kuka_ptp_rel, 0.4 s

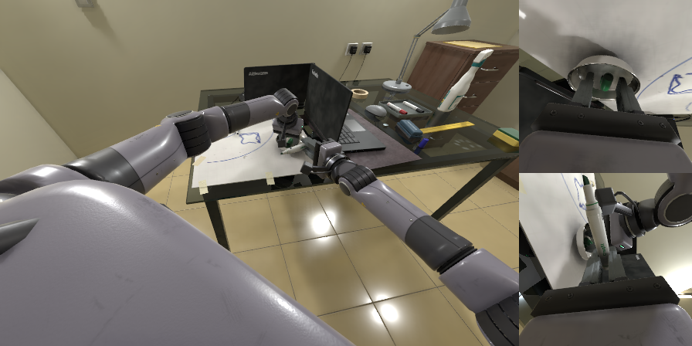R joints 66 -6 -79 52 -136 3 -72, 609 198 853, 56 82 -14, 7 12 99, 16. L joints 77 26 -74 49 -119 65 -149, 691 291 785, 46 5 -89, -13 99 -1, 42. Torso joints 255. Camera 127 47 1184, 60 41 -69, 57 -82 0

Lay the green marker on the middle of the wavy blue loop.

R: GRIP(0.0)
L: PTP_REL {A1 2.27, A2 2.36, A3 0.45, A4 4.58, A5 1.32, A6 3.43, A7 -0.54}
